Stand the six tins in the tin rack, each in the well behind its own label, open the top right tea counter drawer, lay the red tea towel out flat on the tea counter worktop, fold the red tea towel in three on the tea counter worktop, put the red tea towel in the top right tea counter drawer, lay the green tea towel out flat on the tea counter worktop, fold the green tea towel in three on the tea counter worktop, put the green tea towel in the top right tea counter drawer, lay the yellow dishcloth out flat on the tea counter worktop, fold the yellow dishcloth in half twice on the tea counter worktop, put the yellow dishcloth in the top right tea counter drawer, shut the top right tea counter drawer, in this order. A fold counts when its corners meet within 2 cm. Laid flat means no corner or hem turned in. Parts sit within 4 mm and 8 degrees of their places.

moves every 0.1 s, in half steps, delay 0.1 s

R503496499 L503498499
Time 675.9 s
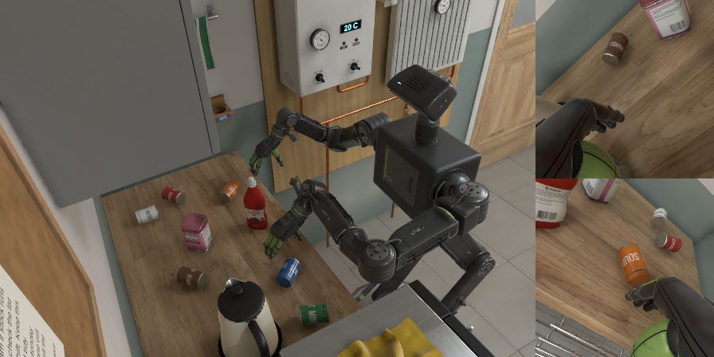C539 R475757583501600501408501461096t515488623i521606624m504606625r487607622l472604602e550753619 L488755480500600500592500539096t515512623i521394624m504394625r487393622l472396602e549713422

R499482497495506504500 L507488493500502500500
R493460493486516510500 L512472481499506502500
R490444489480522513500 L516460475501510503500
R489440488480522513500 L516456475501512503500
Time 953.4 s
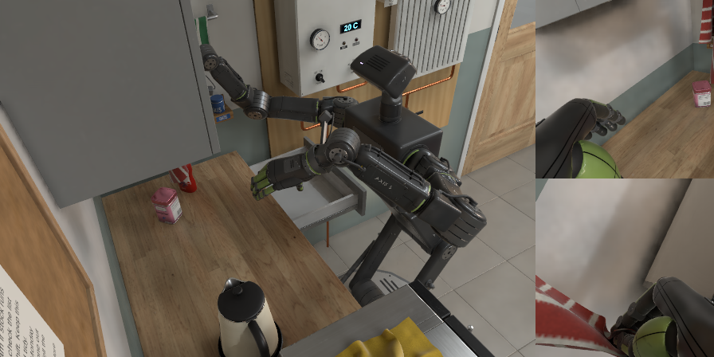C539 R386642550407524528471497404000t513543624i522550625m503549626r488547622l473549609e472686589 L490664446479592534598520506093t515507625i521399625m504399625r488398622l472402605e586666407

hold
hold
hold
hold
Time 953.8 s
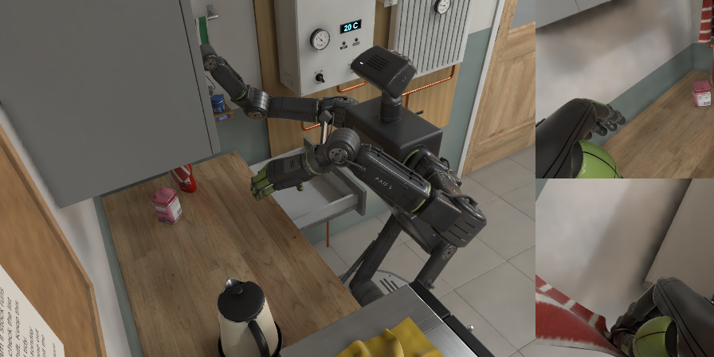C539 R386642550407524528471497404000t513543624i522550625m503549626r488547622l473549609e472686589 L490664446479592534598520506093t515507625i521399625m504399625r488398622l472402605e586666407

hold
hold
hold
hold
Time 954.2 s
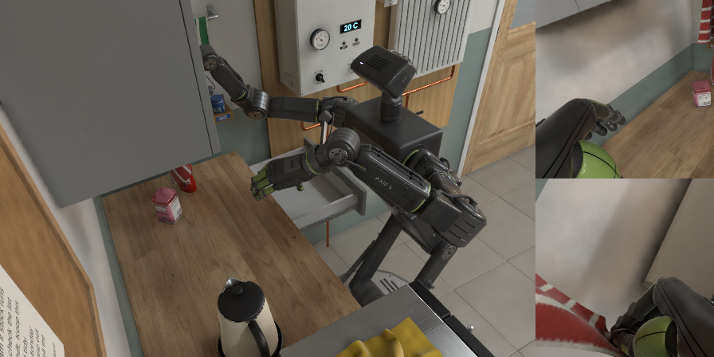C539 R386642550407524528471497404000t513543624i522550625m503549626r488547622l473549609e472686589 L490664446479592534598520506093t515507625i521399625m504399625r488398622l472402605e586666407

hold
hold
hold
hold
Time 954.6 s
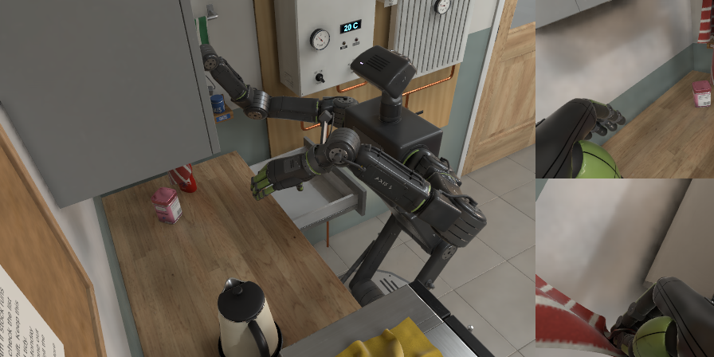C539 R386642550407524528471497404000t513543624i522550625m503549626r488547622l473549609e472686589 L490664446479592534598520506093t515507625i521399625m504399625r488398622l472402605e586666407

hold
hold
hold
hold
hold
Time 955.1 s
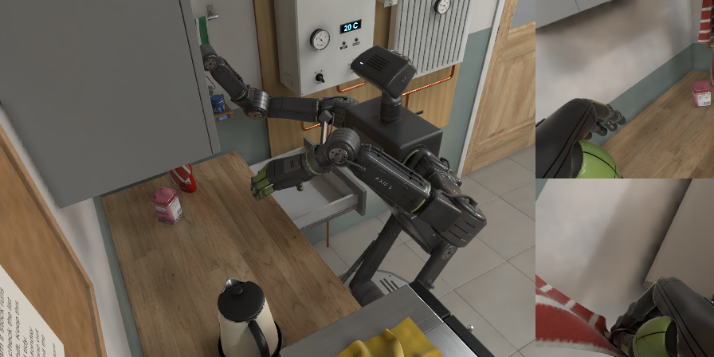C539 R386642550407524528471497404000t513543624i522550625m503549626r488547622l473549609e472686589 L490664446479592534598520506093t515507625i521399625m504399625r488398622l472402605e586666407

hold
hold
hold
hold
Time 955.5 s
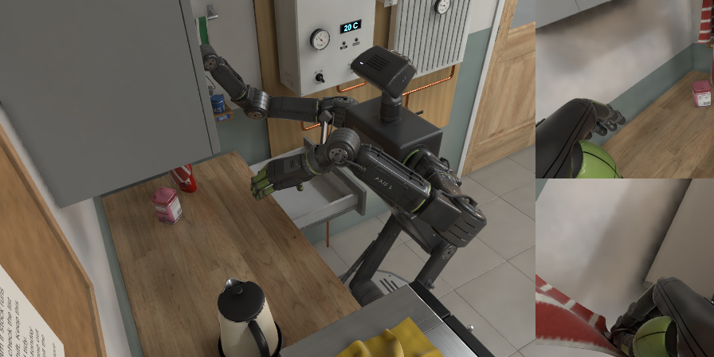C539 R386642550407524528471497404000t513543624i522550625m503549626r488547622l473549609e472686589 L490664446479592534598520506093t515507625i521399625m504399625r488398622l472402605e586666407

hold
hold
hold
hold
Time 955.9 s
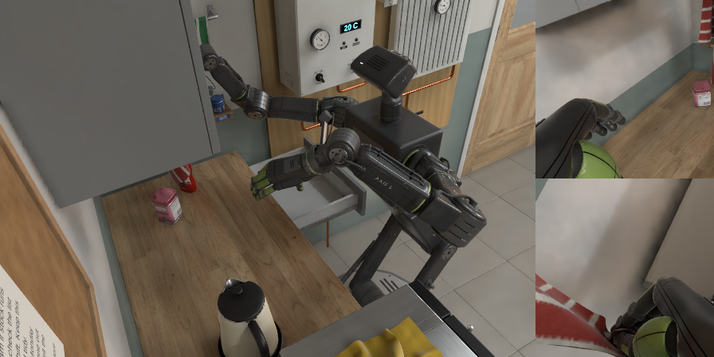C539 R386642550407524528471497404000t513543624i522550625m503549626r488547622l473549609e472686589 L490664446479592534598520506093t515507625i521399625m504399625r488398622l472402605e586666407

hold
hold
hold
hold
R520516498 L503504499505498503500t500498500i500502500r500503500
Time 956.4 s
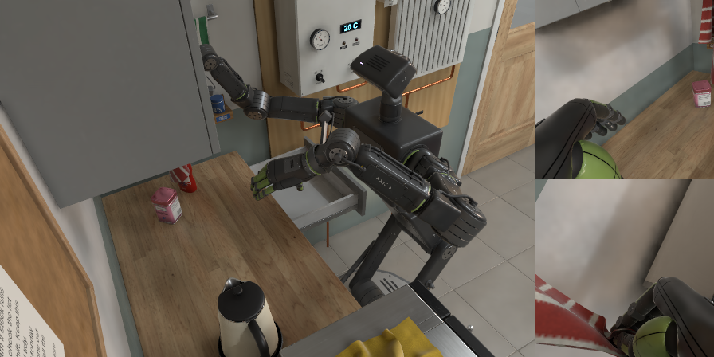C539 R386642550407524528471497404000t513543624i522550625m503549626r488547622l473549609e472686589 L490664446479592534598520506093t515507625i521399625m504399625r488398622l472402605e586666407

R527540505505498503500 L502508501510494504500t500492502i500506501m500503500
R540552492506496501500 L501510503511492502500t500498500i500503500
R550544477506496501500 L496510507511492502500t500492501i500505501m500503500r500501500l500500501
R554534466506494499500 L494512510510492504500t500501499i500499500
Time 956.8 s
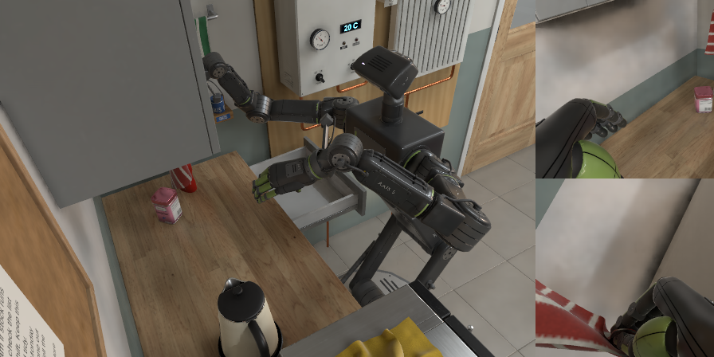C539 R394651547406522525474499403000t513543624i522550625m503549626r488547622l472549609e473695595 L490667446476589539597521513084t516501626i521404626m504402625r488401622l472401605e587668406

R559522459504492498500 L494510510510492504500t500497500i500503500m500503500r500501500
R565508453501488494500 L495510508511492505500t499505499i500498499m500501500
R568498448501482491500 L497510508511492505500t500497500i500502500m500502500
R567492445500478488500 L499510506511490502500t500502499i500498500m500499500l500501500
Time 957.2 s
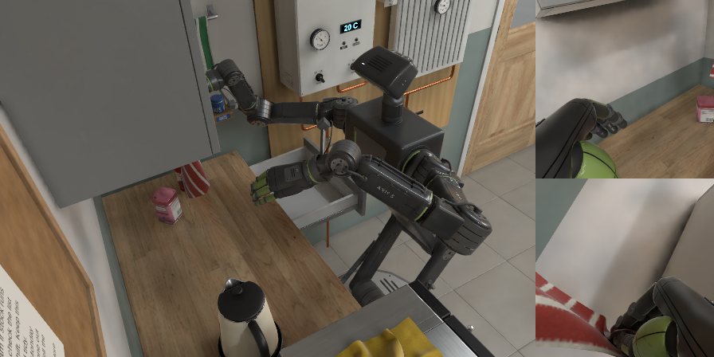C539 R407654537405525517483501401000t513543624i522550625m503549626r488547622l472549609e473697594 L488669448471585545595523520082t515502625i521404625m504404625r488402621l472402605e588670405

R566490447499478487500 L499510506511490502500t500503499i500499500m500500501r500501500
R560490453499480487500 L497510508510492504500t500503499m500499500
R550492461499480487500t506533482i497480490m502489494 L496510510510492504500t500499500m500501500
R537492471491488485500t505526488i498484493m502492496 L496510510511492502500t500499500l500502501
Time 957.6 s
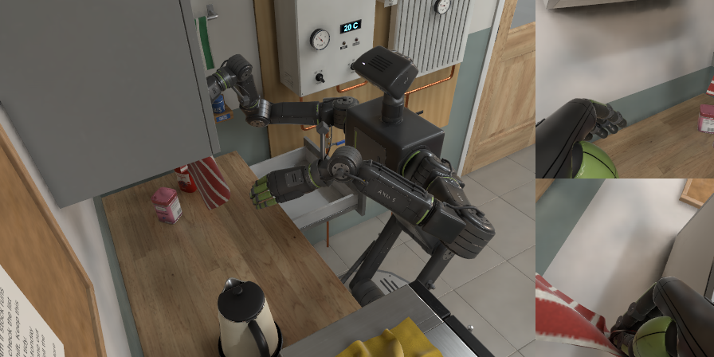C539 R420653525406534502499501400000t513543624i522549625m504549626r488547622l472549609e472694589 L487672450466580549593522528084t515503624i521404625m504403625r488403621l472403605e589672405

R526492481482496479500t504519493i498488495m501493497 L496510510511492502500t500498500i500501500r500501500l500500501
R521492485478504475500 L495510508510492504500t499500500l501502501
R521492485476508474500t504520492 L495510508511492505500t500499500l500500501
R520492487475508472500 L496510510511490505500t500501500
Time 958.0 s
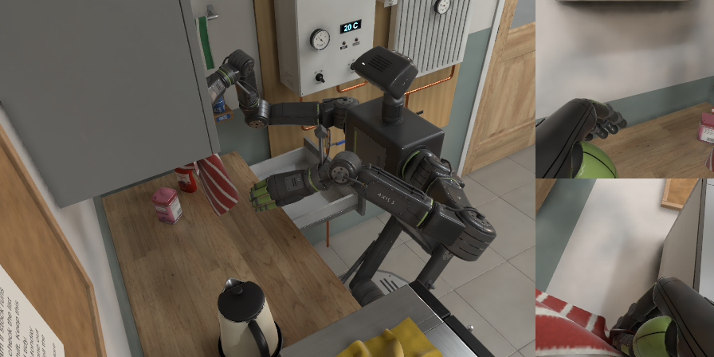C539 R425652521413549497496487401000t513542624i521550626m504549626r488547622l472549609e471692584 L485674452461575553591522535082t515502624i521405625m504404625r488404621l473404606e590673404

R518492486475508472500 L496510510510490504500t500498500r500501500
R519492488476508474500 L496510510510492504500t501500500m500501500
R518492490475508475500 L496510510511492502500t500499500m500500499e503500499
R515494491475508475500 L496510510511492502500i500501500m500501500
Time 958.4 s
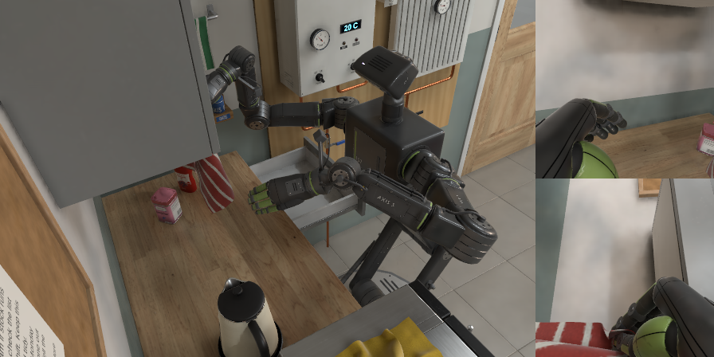C539 R429652517424565491486470406000t513542624i521550626m504549626r488547622l472549609e471691579 L483677453456570556588521543081t515501624i521405625m504405625r488404621l472405607e591674404

R515494491476510474500 L496510510510492504500t500499500i500501500r500501500
R515494491476510474500 L496510510510492504500t499500500
R514492492475508472500 L496510510511492502500t500499500l500499500
R511494493475508472500 L496512510511492502500t500501500i500501500m500501500
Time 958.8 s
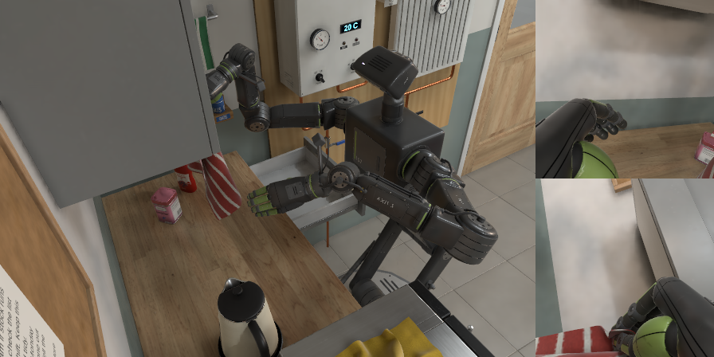C539 R432651515438576483472458414000t513542624i521550626m504549626r488547622l472549609e471691575 L482679455451565558585519550080t515500624i521405625m504405625r488405621l472405607e591675403

R511496493475508475500 L496512510510492504500t500499500
R513496494475508475500 L496510510510492504500t501500500
R512494496476508474500 L495508511510492504500t500499500r500501500
R510494495476508474500 L495510511511492502500m500501500
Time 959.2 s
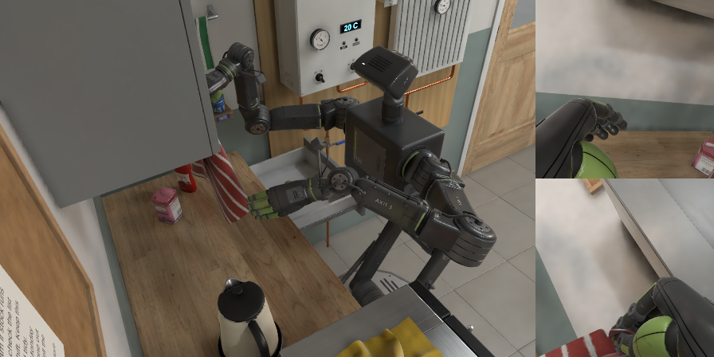C539 R435651512452583471458449425000t513542624i521550626m504549627r488547622l472549609e471692572 L480681457446559560581517556079t515500624i521406625m504406625r488405621l472405607e590676403

R509496496476510474500 L496510510512492503500t500499500l500501500
R509498496475510472500 L496510510511490505500i500501500
R508496498474508474500 L496510510510490504500r500501500
R507496500475508475500 L497510512510492504500m500501500
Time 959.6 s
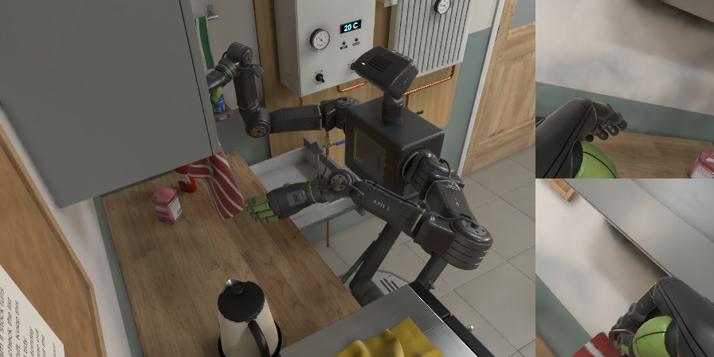C539 R437651511466584458443446438000t513542624i521550626m504549627r488547622l472549609e472694569 L479684458441553561577513563077t515499624i521407625m504407625r488406621l472406607e589678403

R507498500476508474500 L497512512511492502500t500499500l500500501
R508498498476508474500 L495510511511492502500i500501500l500502501e488506500
R506498499476508474500 L495510508510492504500t500499500r500501500l500501501e487504501
R504498500476508474500 L496512510510492504500m500501500
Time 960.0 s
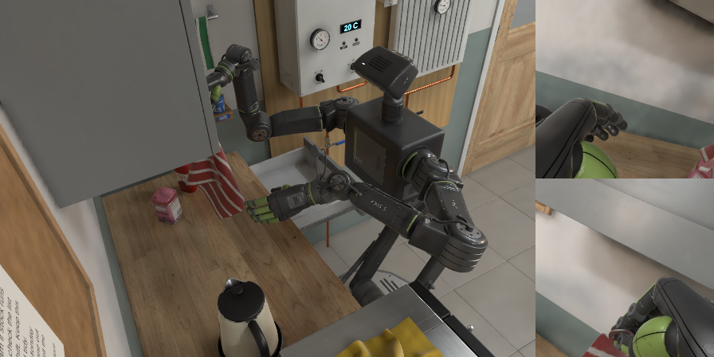C539 R438650509479581445429449451000t513542624i521550626m504549627r488547622l472549609e472696566 L478686460436547561572510568075t515498624i521408625m504407625r488407621l472407608e586680403

R504498500475508472500 L497512512511492502500t500499500
R503500502475510472500 L495510511511492502500t499500500i500501500
R503500502476510474500 L496510510510492504500t500499500
R503500502475508475500 L495510511510492504500t499500500m500501500
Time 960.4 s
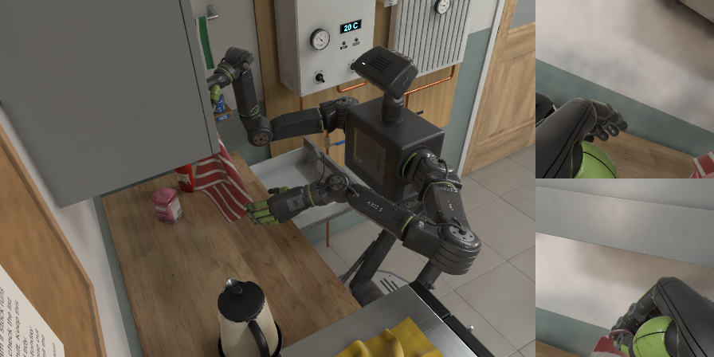C539 R439650509491572432417457466000t513542624i521550626m504549627r488547622l472549609e473700564 L476689462432541561568505573074t515498624i521408625m504408625r488408621l472407608e584683403

R503500502475508475500 L496510510510492504500t500499500r500501500l500501500
R502500504476508474500 L496510510510492504500i500501500
R502500504478508475500 L496510510511492502500
R502500504486506484500 L499504509506494501500
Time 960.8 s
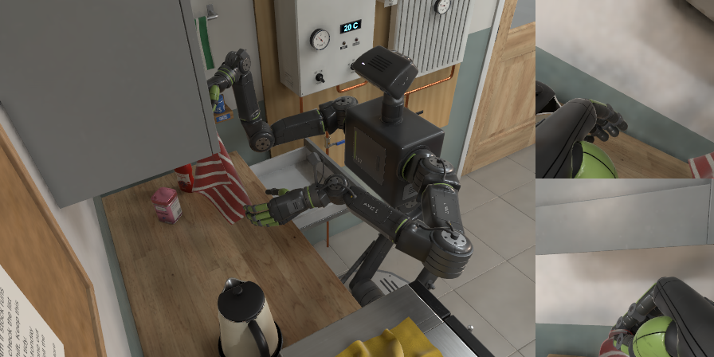C539 R439650508499560420408469478000t513542624i521550626m504549627r488547622l472549609e473704561 L475691464427535559563501577073t515497624i521409625m504409625r488408621l472408608e580686403

hold
hold
hold
L502498501
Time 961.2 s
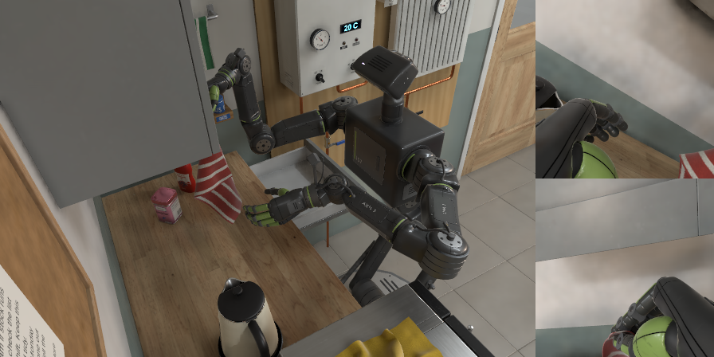C539 R439650509499558419407470480000t513542624i521550626m504549627r488547622l472549609e474704560 L475691464426534559562501578073t515497624i521409625m504409625r488408621l472408608e579686403

hold
R501498503
hold
hold
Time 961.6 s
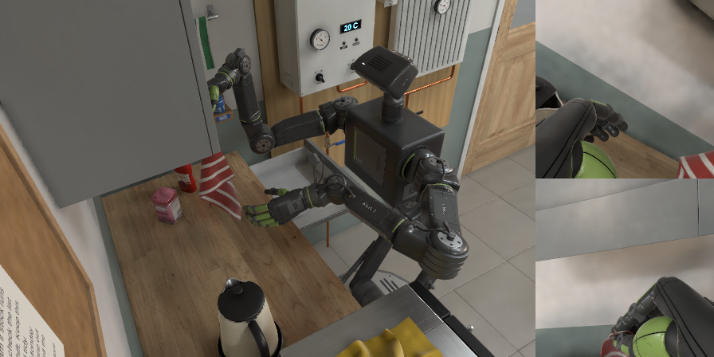C539 R439650509499558419407470479000t513542624i521550626m504549627r488547622l472549609e474704560 L475691464426534559562501578073t515497624i521409625m504409625r488408621l472408608e579686403

hold
hold
hold
hold
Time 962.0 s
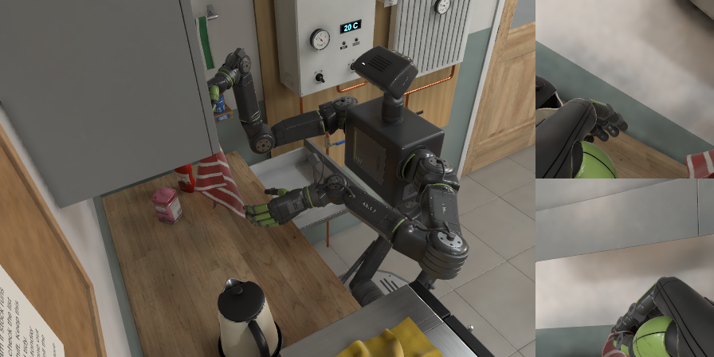C539 R439650509499558419407470479000t513542624i521550626m504549627r488547622l472549609e474704560 L475691464426534559563501578073t515497624i521409625m504409625r488408621l472408608e579686403

hold
hold
hold
hold
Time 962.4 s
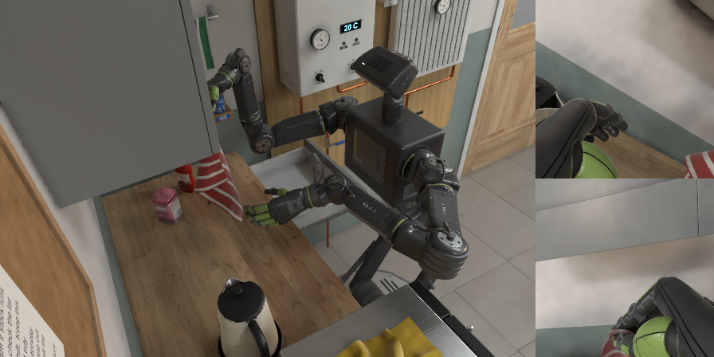C539 R439650509499558419407470480000t513542624i521550626m504549627r488547622l472549609e474704560 L475691464426534559563501578073t515497624i521409625m504409625r488408621l472408608e579686403

hold
hold
hold
hold
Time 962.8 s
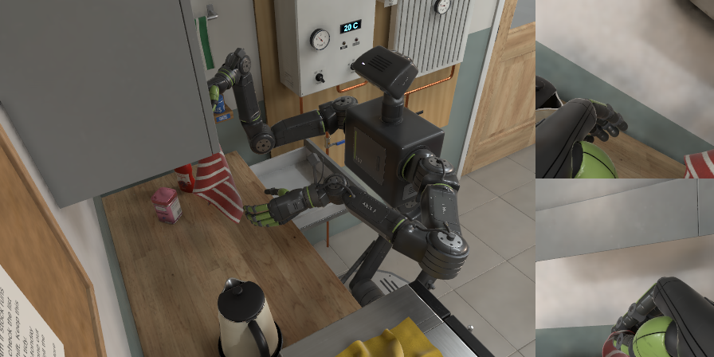C539 R439650509499558419407470480000t513542624i521550626m504549627r488547622l472549609e474704560 L475691464426534559563501578073t515497624i521409625m504409625r488408621l472408608e579686403

hold
hold
hold
hold
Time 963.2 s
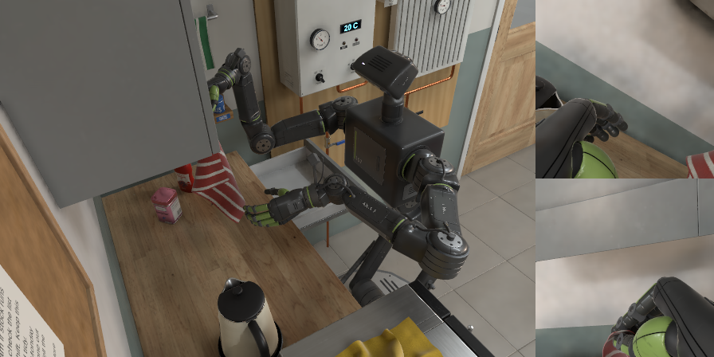C539 R439650509499558419407470479000t513542624i521550626m504549627r488547622l472549609e474704560 L475691464426534559563501578073t515497624i521409625m504409625r488408621l472408608e579686403

hold
hold
hold
hold
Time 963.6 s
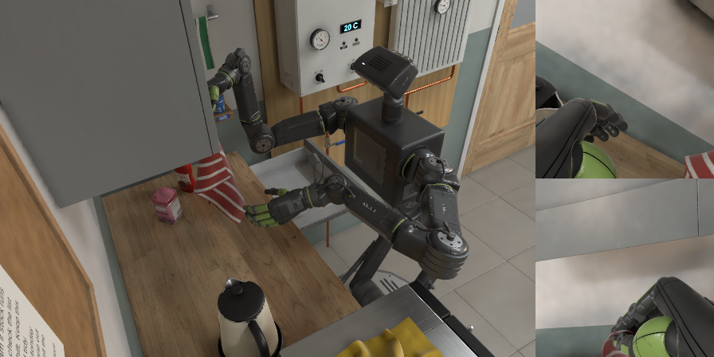C539 R439650509499558419407470479000t513542624i521550626m504549627r488547622l472549609e474704560 L475691464426534559563501578073t515497624i521409625m504409625r488408621l472408608e579686403

hold
hold
hold
hold
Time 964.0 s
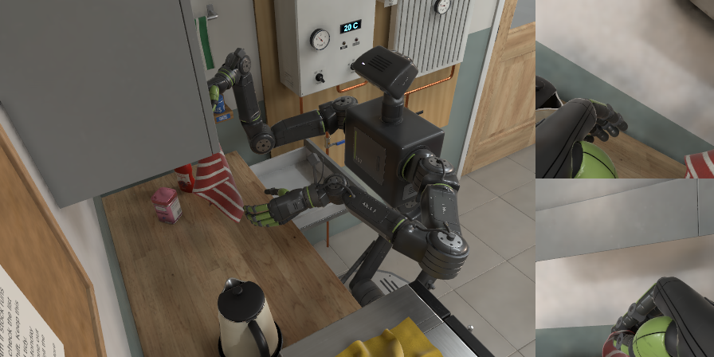C539 R439650509499558419407470479000t513542624i521550626m504549627r488547622l472549609e474704560 L475691464426534559563501578073t515497624i521409625m504409625r488408621l472408608e579686403

hold
hold
hold
hold
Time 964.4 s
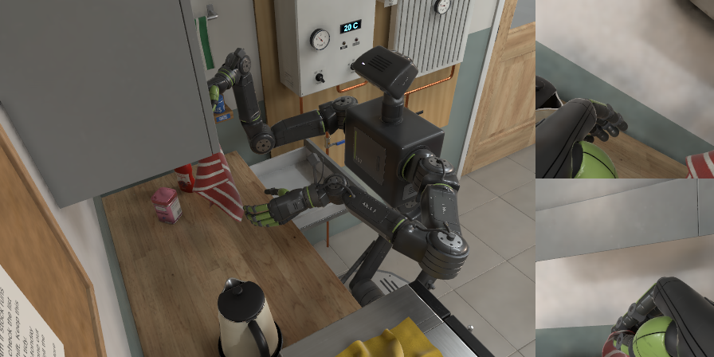C539 R439650509499558419407470479000t513542624i521550626m504549627r488547622l472549609e474704560 L475691464426534559563501578073t515497624i521409625m504409625r488408621l472408608e579686403

hold
hold
hold
hold
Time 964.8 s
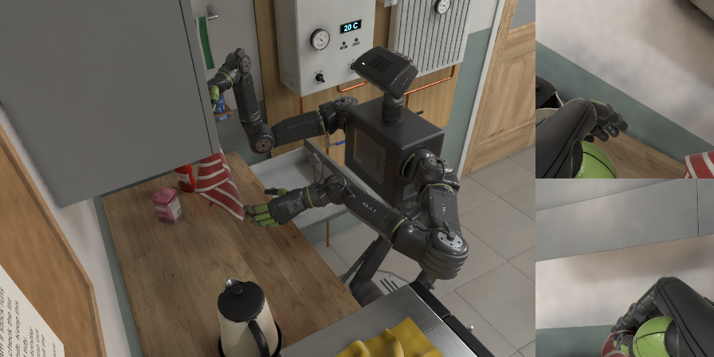C539 R439650509499558419407470479000t513542624i521550626m504549627r488547622l472549609e474704560 L475691464426534559563501578073t515497624i521409625m504409625r488408621l472408608e579686403

hold
hold
hold
hold
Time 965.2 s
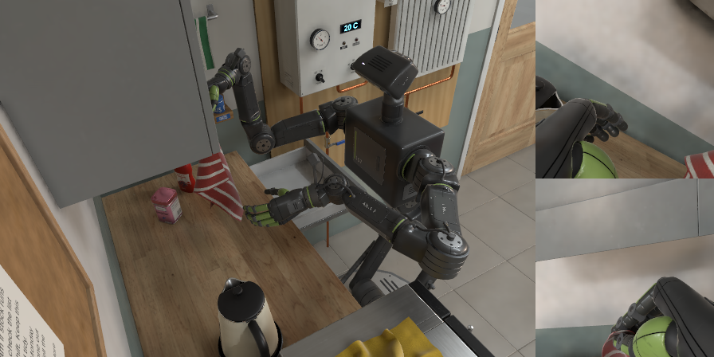C539 R439650509499558419407470479000t513542624i521550626m504549627r488547622l472549609e474704560 L475691464426534559563501578073t515497624i521409625m504409625r488408621l472408608e579686403

hold
hold
hold
hold
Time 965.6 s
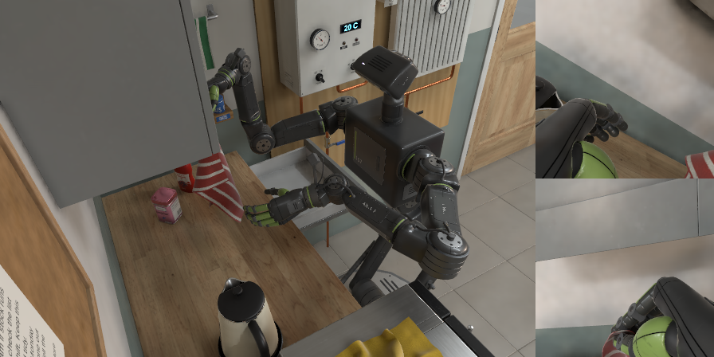C539 R439650509499558419407470479000t514542624i521550626m504549627r488547622l472549609e474704560 L475691464426534559563501578073t515497624i521409625m504409625r488408621l472408608e579686403

hold
hold
hold
hold
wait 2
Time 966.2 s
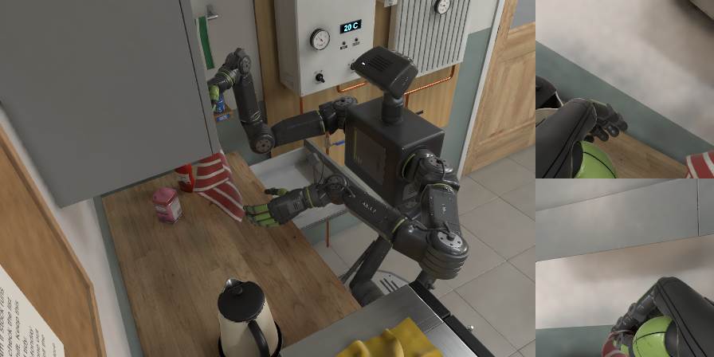C539 R439650509499558419407470479000t513542624i521550626m504549627r488547622l472549609e474704560 L475691464426534559563501578073t515497624i521409625m504409625r488408621l472408608e579686403

hold
hold
hold
hold
